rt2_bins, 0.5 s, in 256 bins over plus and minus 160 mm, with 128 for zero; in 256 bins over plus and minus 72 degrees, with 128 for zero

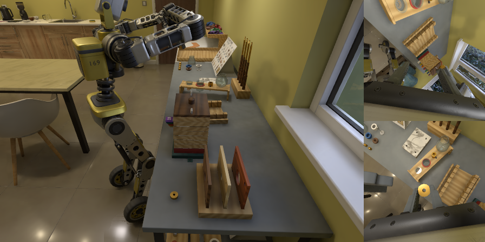R 446 -5 373, 41 11 -91, 25 -97 0, 27. L 456 103 365, -8 -72 -68, 28 -68 68, 75. Base. Camera -217 -1058 653, 45 71 -55, 85 -53 0

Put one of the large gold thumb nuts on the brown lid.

0 128 128 128 128 128 128 255 128 128 128 128 128 128 81 128 128 96
